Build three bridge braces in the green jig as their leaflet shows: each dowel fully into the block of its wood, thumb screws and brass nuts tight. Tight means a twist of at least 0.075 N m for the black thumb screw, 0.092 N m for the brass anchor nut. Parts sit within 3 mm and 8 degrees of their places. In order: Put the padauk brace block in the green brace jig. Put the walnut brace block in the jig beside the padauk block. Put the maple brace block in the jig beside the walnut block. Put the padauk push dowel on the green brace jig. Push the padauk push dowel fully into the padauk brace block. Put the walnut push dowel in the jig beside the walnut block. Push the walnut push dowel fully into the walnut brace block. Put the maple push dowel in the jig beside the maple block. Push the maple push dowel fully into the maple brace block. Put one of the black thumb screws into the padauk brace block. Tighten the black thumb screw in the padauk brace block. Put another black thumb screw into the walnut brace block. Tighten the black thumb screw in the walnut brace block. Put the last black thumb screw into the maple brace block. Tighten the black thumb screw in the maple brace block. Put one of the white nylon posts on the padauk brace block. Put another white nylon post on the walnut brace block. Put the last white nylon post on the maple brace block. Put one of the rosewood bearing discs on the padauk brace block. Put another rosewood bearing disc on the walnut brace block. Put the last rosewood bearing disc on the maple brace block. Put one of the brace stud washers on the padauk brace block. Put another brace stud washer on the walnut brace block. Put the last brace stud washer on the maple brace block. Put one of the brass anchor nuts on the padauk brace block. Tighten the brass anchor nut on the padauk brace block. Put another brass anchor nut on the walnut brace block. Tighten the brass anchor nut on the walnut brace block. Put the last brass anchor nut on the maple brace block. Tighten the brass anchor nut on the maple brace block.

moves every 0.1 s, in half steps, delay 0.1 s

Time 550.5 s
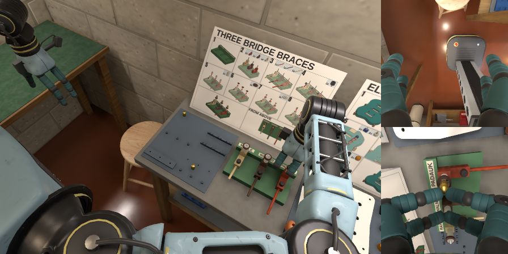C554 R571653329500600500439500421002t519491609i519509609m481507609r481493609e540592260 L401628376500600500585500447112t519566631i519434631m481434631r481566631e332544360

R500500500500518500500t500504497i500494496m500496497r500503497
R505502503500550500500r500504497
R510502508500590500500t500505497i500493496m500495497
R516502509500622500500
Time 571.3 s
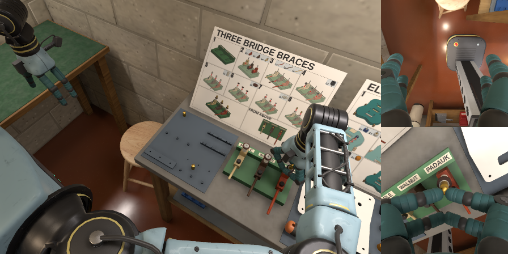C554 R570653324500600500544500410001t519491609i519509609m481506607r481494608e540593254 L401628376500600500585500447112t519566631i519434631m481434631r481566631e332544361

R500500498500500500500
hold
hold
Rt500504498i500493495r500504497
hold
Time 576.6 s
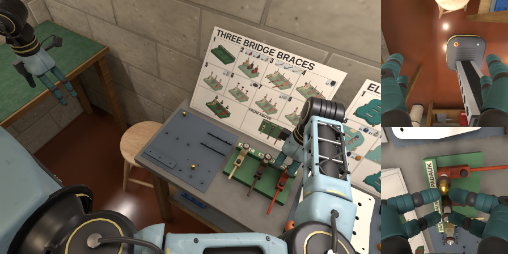C554 R571654329500600500439500421008t519488609i519512609m481512609r481488609e540593259 L401628376500600500585500447112t519566631i519434631m481434631r481566631e332544360

Rt500501500i500495500m500495500r500505500
Ri500499500m500497500r500503500
Rt500504497i500494495m500495496r500505496
Rt500507495i500491492m500492493r500508493
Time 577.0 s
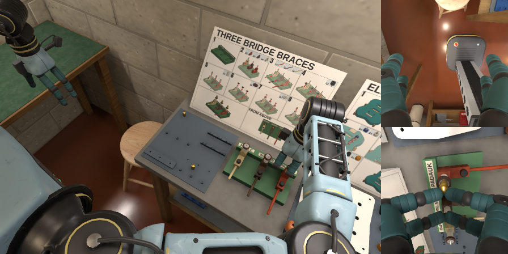C554 R571653329500600500439500421002t519490609i519508610m481507609r481493609e540593259 L401628376500600500585500447112t519566631i519434631m481434631r481566631e332544360

R500500500500504500500i500492493m500494494r500507494
R500498500500510500500t500507495i500491493m500493495
R500498500500516500500i500490493m500493495r500507495
R500500502500520500500t500508495i500489492m500492494r500508494
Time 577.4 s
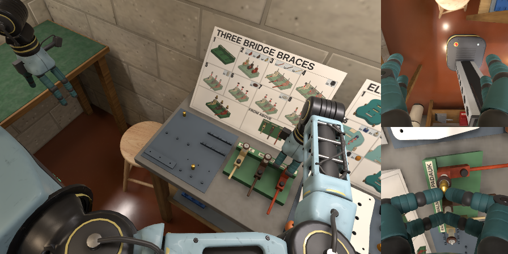C554 R571653329500600499436500423001t519491609i519508609m481506607r481494607e540593260 L401628376500600500585500447112t519566631i519434631m481434631r481566631e332544360

R503500503500536500500t500508494i500489491
R505500505500554500500
R507502505502570500500t500509494i500488490m500491493r500509493
R509506504502578500500
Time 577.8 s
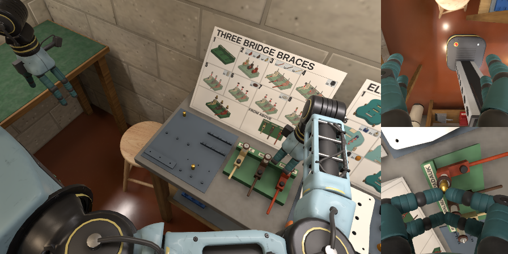C554 R572653330500600499421499439001t519491609i519508609m481505607r481495607e540593261 L401628376500600500585500447112t519566631i519434631m481434631r481566631e332544360

R511510504500582500500t500509493i500486489m500490492r500510492e499500513
R511514502500582500500
R510516500500582500500t500510492i500486488m500489491r500511491
R512520499500582500500
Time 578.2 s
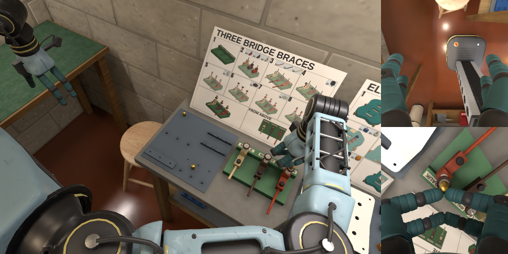C554 R574654331500600500402500480001t519491609i519508609m481505607r481495607e540593263 L401628376500600500585500447112t519566631i519434631m481434631r481566631e332544360

R514520497500584502500i500485488m500488490r500512490
R513518495502584502500t500511492i500484487m500488489r500512489
R513518493502584500500
R512518491502582500500t500512492m500487488r500513488
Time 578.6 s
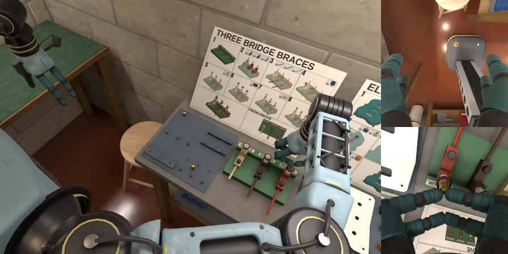C554 R576654331500600500403500526002t519491608i519508608m481505607r481495607e540594265 L401628376500600500585500447112t519566631i519434631m481434631r481566631e332544361

R510518490502584500500i500483486
R510518488502584500500
R509518486502584500500e503500493
R509518486500582500500
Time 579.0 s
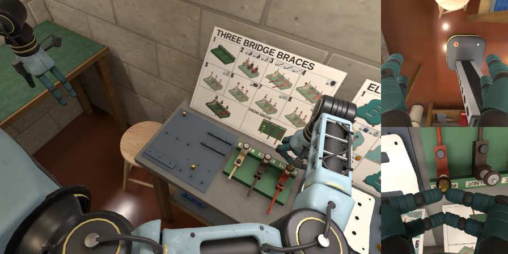C554 R578654330500600500426500567002t519491608i519508608m481505607r481495607e540594265 L401628376500600500585500447112t519566631i519434631m481434631r481566631e332544361

R507518486500578500500
R507518486502570498500
R506518489502556498500
R504518491502540498500
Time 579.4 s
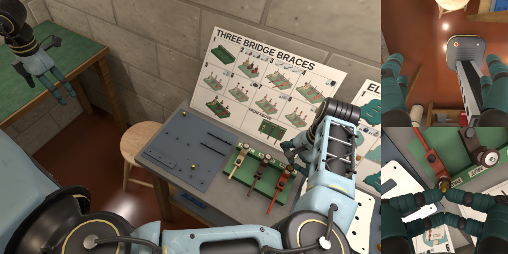C554 R579654329499600500460500591002t519491607i519509608m481505607r481495607e540594264 L401628376500600500585500447112t519566631i519434631m481434631r481566631e332544361

R503518493500524498500
hold
hold
hold
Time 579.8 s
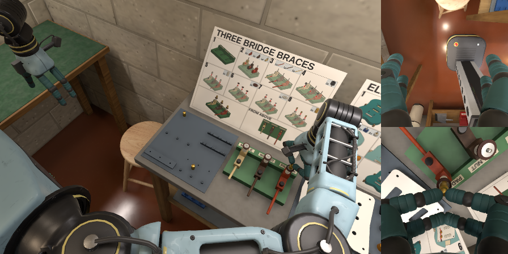C554 R579654328499600500473500596002t519491607i519509608m481505607r481495607e540594263 L401628376500600500585500447112t519566631i519434631m481434631r481566631e332544361

hold
R502510498
R502504498t500510494i500486490m500490491r500511491
R502500498t500503498i500495497m500496497r500504497
R500498498t500499500i500501500m500501500r500499500
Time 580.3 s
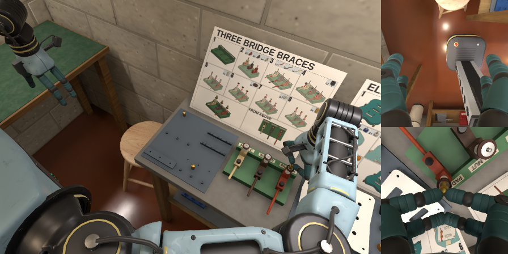C554 R579654328499600500473500596002t519491608i519509608m481505607r481495607e540594263 L401628376500600500585500447112t519566631i519434631m481434631r481566631e332544361

R500496498t500497500i500503500m500503500r500497500
R498496498502500500500
Ri500502500
Rt500500501i500501501m500504501r500496501
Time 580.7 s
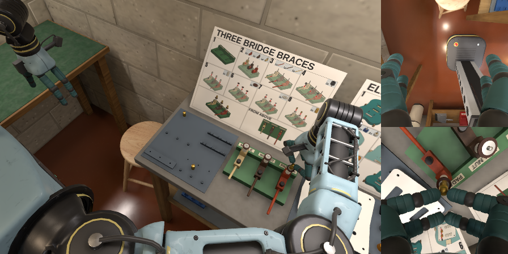C554 R579654328500600500473500596007t519488608i519511608m481508607r481492608e540594262 L401628376500600500585500447112t519566631i519434631m481434631r481566631e332544360

Rt500500501i500501501
Rr500496501
R498500500500494500500m500502501
R498500500500484500500
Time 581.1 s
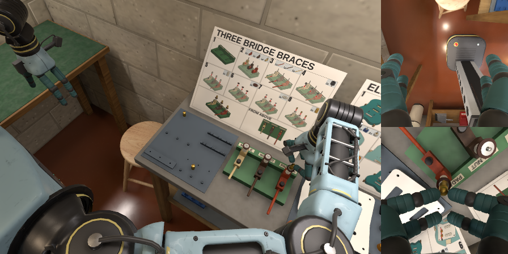C554 R579654328500600501473499596008t519488609i519512609m481511608r481488608e540594262 L401628376500600500585500447112t519566631i519434631m481434631r481566631e332544360

R495500505500454500500
R490498510500416500500i500501500
R486498513500382498500
R483498514500364498500e501496512
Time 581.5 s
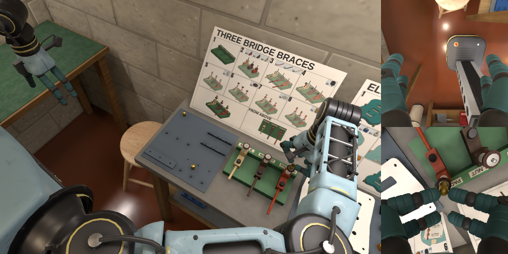C554 R579654329500600500445499584008t519488609i519512609m481512609r481487609e540594263 L401628376500600500585500447112t519566631i519434631m481434631r481566631e332544360

R480500511500364500500e499494504
R479498509500372500500
R482500504500394500500
R486498501500422500500
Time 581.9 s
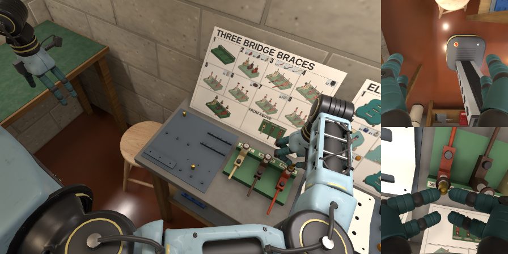C554 R576654331500600500403500524009t519488609i519513609m481512609r481487609e540593263 L401628376500600500585500447112t519566631i519434631m481434631r481566631e332544360

R490500500500452500500
R494498499500474500500
hold
hold
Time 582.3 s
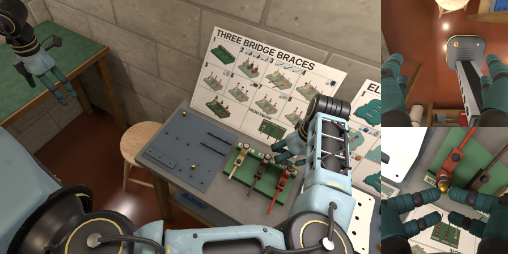C554 R574654331500600500400500496009t519488609i519513609m481512609r481487609e540593263 L401628376500600500585500447112t519566631i519434631m481434631r481566631e332544360

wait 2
Rt500505500i500495500m500495500r500505500
R500498498
Rt500505500
Rt500505500i500495500m500495500r500505500
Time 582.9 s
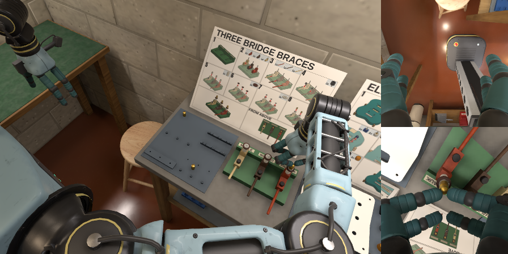C554 R574654331500600500400500495002t519491609i519510609m481509609r481490609e540593263 L401628376500600500585500447112t519566631i519434631m481434631r481566631e332544360

Rt500502499i500497498m500498499r500502499
Rt500506494i500490491m500492493r500508493
R500502498500502500500t500510490i500484485m500487487r500513487
R500500498500506500500t500511489i500482483m500485486r500515486
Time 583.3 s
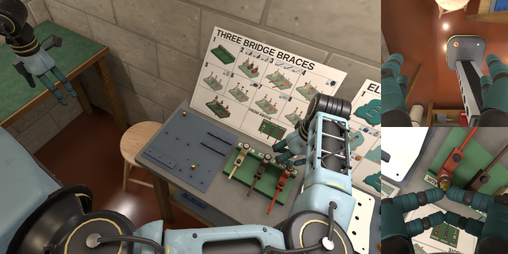C554 R574653331500600500400500495001t519492610i519509610m481506608r481494608e540593263 L401628376500600500585500447112t519566631i519434631m481434631r481566631e332544360

R500500498500512500500t500512490r500514488
R500500498500516500500
R502500498502520500500
R503500497502536500500m500487488
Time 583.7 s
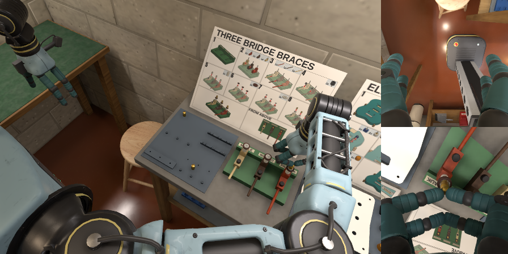C554 R575653331500600500400500500001t519492609i519509609m481505606r481495606e540593263 L401628376500600500585500447112t519566631i519434631m481434631r481566631e332544360

R507500496500552500500
R509504496500564500500
R509508496500570500500
R509512494500574500500
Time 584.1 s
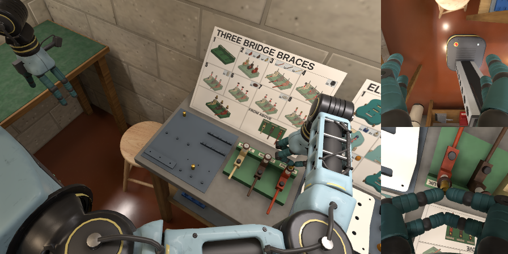C554 R576653331499600500403500525001t519492609i519509609m481505606r481495606e540594264 L401628376500600500585500447112t519566631i519434631m481434631r481566631e332544360

R509514494500574500500
R509518492500574500500e500500500
R509520492500574500500
R508520490500574498500
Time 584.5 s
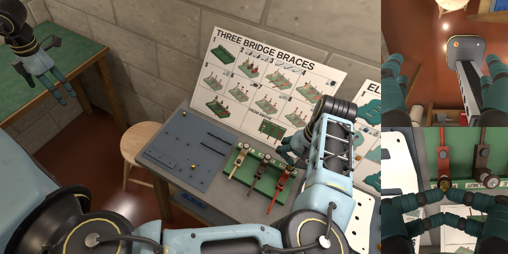C554 R577654330499600500421500561001t519492608i519510609m481505606r481495606e540594264 L401628376500600500585500447112t519566631i519434631m481434631r481566631e332544361

R508520490502572498500
R508518488502568498500
R506518489502562500500
R504518491500548500500
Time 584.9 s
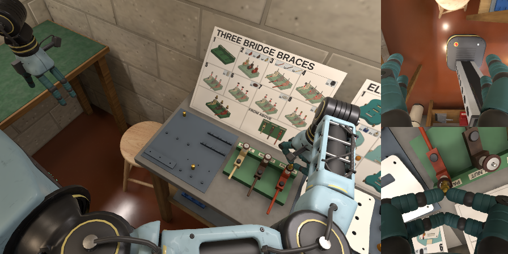C554 R578654329500600500451500587002t519492608i519510608m481505606r481495606e540594264 L400628376500600500585500447112t519566631i519434631m481434631r481566631e332544361

R505518493500534498500
hold
R502518498500510498500
R502518500
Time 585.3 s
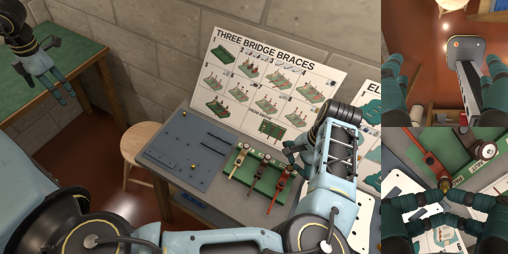C554 R579654328499600500471500596002t519492608i519510608m481505606r481495606e540594263 L400628376500600500585500447112t519566631i519434631m481434631r481566631e332544361

hold
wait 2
R502510500
R502504500t500509494i500486490m500490492r500510492
R502500500t500503498i500495497m500496497r500504497
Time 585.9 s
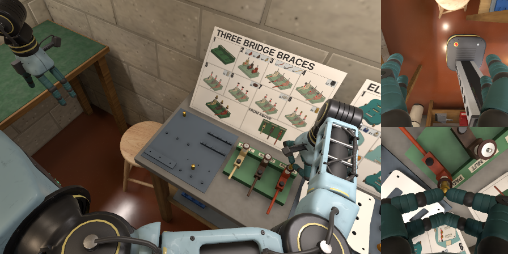C554 R579654328499600500473500596002t519492608i519510608m481505606r481495606e540594263 L400628376500600500585500447112t519566631i519434631m481434631r481566631e332544361

R500498500t500499500i500501500m500501500r500499500
Rt500497500i500504500m500503500r500497500
R498498498t500497500
Ri500502500
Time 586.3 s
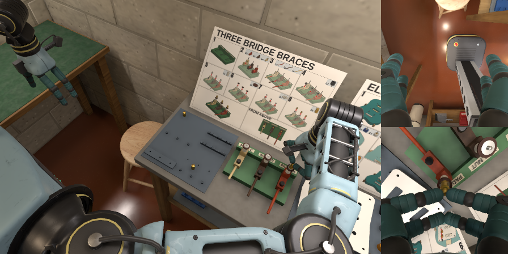C554 R579654328499600500473500596003t519491608i519510608m481507607r481493607e540594262 L401628376500600500585500447112t519566631i519434631m481434631r481566631e332544360

Ri500499500
Ri500499500m500503500r500497500
Rt500499501i500500501m500504502r500497502
R498492498t500496501i500503501m500506502r500494502
R498482498
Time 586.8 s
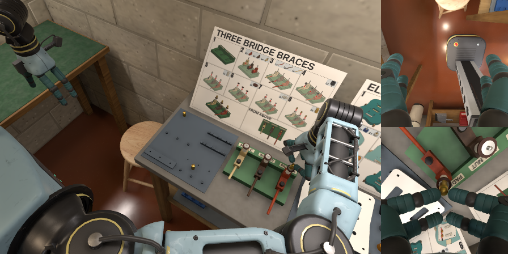C554 R579654328500600500473500596008t519488608i519512608m481510608r481489608e540594262 L401628376500600500585500447112t519566631i519434631m481434631r481566631e332544360

R484474501500496500500m500504501
R460468505500488500500
R425472512500478500500
R391482517500468500500
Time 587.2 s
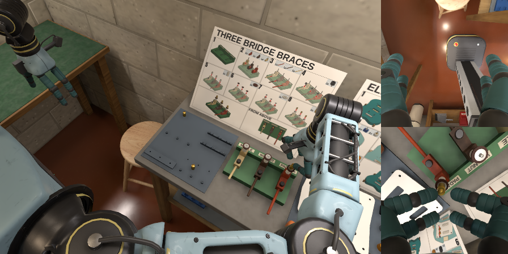C554 R576650328500600500470500595014t519485609i519515609m481515609r481485609e540593261 L401628376500600500585500447112t519566631i519434631m481434631r481566631e332544360

R366496523500462500500t500499500i500502500m500502500r500498500e500496480
R352506524500458502500
R346516525500456502500t500498500i500502500m500502500r500497500
R343524524498454502500r500498500
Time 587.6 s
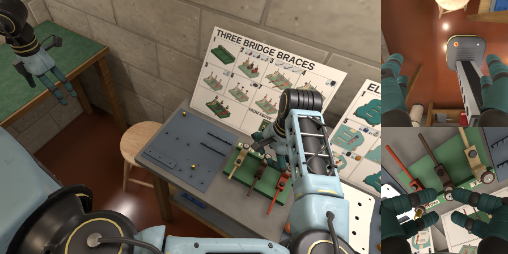C554 R555649332501600500451500587016t519484609i519516609m481516609r481484609e540592257 L401628376500600500585500447112t519566631i519434631m481434631r481566631e332544360

R343530524498454502500i500501500m500501500
R345536523500454502500
R347544523501456504500e496520546
R353554522501458504500e493526553
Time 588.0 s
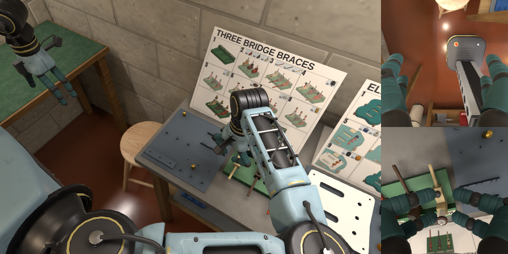C554 R530654337501600500430501571019t519483609i519517609m481517609r481482609e540595260 L401628376500600500585500447112t519566631i519434631m481434631r481566631e332544361

R371560518500464502500
R397566514500472502500
R430560509500480502500
R460550503
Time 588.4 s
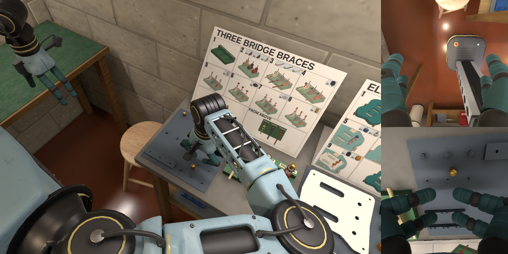C554 R510664340501600500418501557019t519483609i519517609m481517609r481482609e538599268 L401628376500600500585500447112t519566631i519434631m481434631r481566631e332544360

R482534500
hold
hold
R500502498
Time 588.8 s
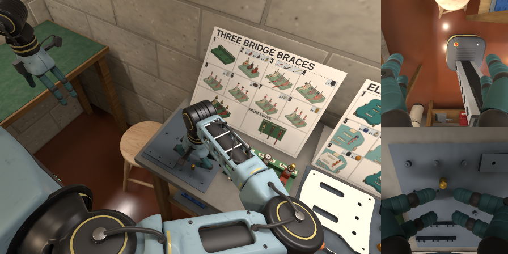C554 R507670340500600500416500554019t519483609i519517609m481517609r481482609e537603271 L401628376500600500585500447112t519566631i519434631m481434631r481566631e332544360

hold
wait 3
R500508498
R502518498500498500500
R502526498
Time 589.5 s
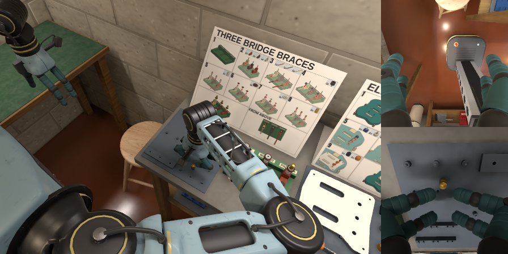C554 R507670340500600500416500554019t519483609i519517609m481517609r481482609e537603271 L401628376500600500585500447112t519566631i519434631m481434631r481566631e332544360

R501530496
R500526498
R500520498
hold
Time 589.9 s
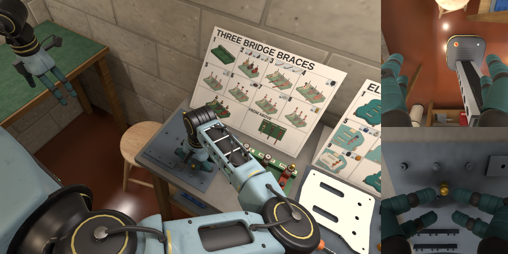C554 R507675340500600500415500553019t519483609i519517609m481517609r481482609e536605271 L401628376500600500585500447112t519566631i519434631m481434631r481566631e332544360

hold
hold
Rt500505500i500495500m500495500r500505500
hold
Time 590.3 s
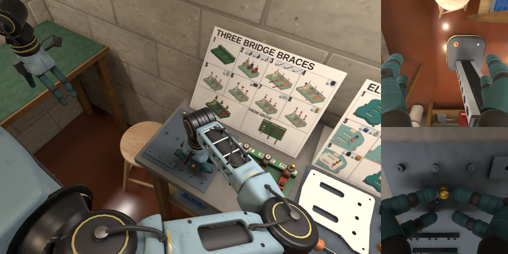C554 R507676340500600500415500553018t519483609i519517609m481517609r481482609e536605271 L401628376500600500585500447112t519566631i519434631m481434631r481566631e332544360

Rt500505500i500495500m500495500r500505500
Rt500505500i500495500m500495500r500505500
Rt500499500i500499500m500495500r500505500
Rt500499500m500495500r500505500
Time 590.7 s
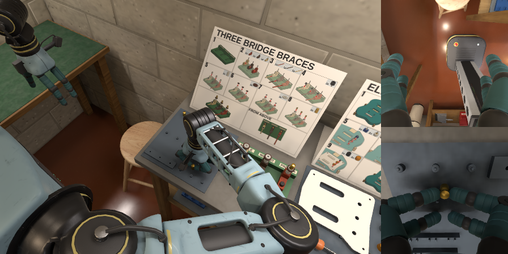C554 R507676340500600500415500553008t519488610i519513610m481511609r481488609e536605271 L401628376500600500585500447112t519566631i519434631m481434631r481566631e332544360

Ri500500499m500495500r500505500
Rm500495500r500505500
Rt500502499i500497498m500499499r500501499
Rt500503498i500494497m500498497r500502497
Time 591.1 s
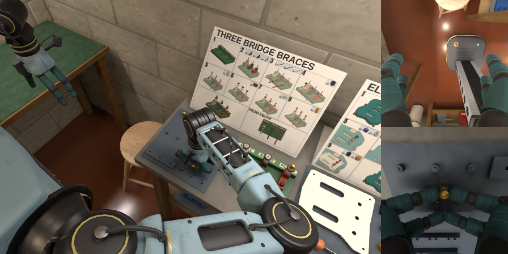C554 R507676340500600500415500553010t519487609i519513609m481506610r481493610e536605271 L401628376500600500585500447112t519566631i519434631m481434631r481566631e332544360

Ri500496498m500499498r500501498
Rm500498498
hold
Rr500502499
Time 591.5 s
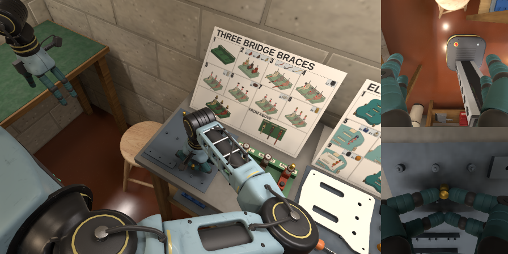C554 R507676340500600500415500553008t519488609i519512609m481506608r481493608e536605271 L401628376500600500585500447112t519566631i519434631m481434631r481566631e332544360

Ri500497499
R500496498
R500492498t500503499i500496498
R500480498
R502468498500498500500
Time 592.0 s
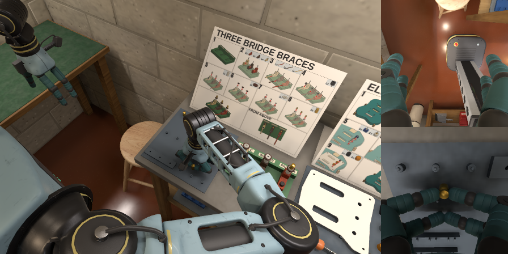C554 R507676340500600500415500553008t519488609i519512609m481506608r481493608e536605271 L401628376500600500585500447112t519566631i519434631m481434631r481566631e332544360

R516446499500482500500m500498498
R541422501500454500500r500502498
R568410504500426500500t500503498i500495497m500497498
R587414504500406500500r500503498
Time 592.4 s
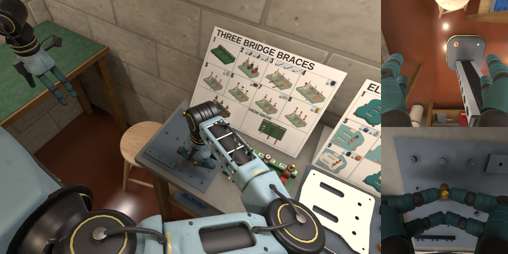C554 R510668340500600500411500545008t519488609i519512609m481506608r481493608e537602270 L401628376500600500585500447112t519566631i519434631m481434631r481566631e332544360

R597426502500394498500
R600436499500388498500m500497498e508462480
R603446494500386498500
R603454492500386500500
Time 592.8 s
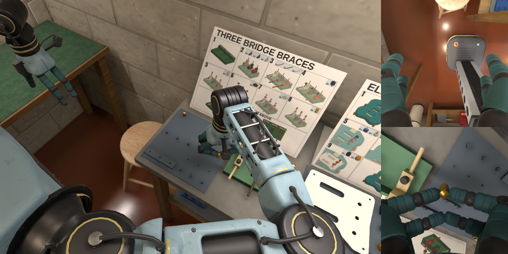C554 R525655341500600500400500490007t519488609i519512609m481506608r481494608e539595266 L401628376500600500585500447112t519566631i519434631m481434631r481566631e332544360

R604462488500388500500
R601468486500388500500
R597476485502396498500
R585486486502410498500
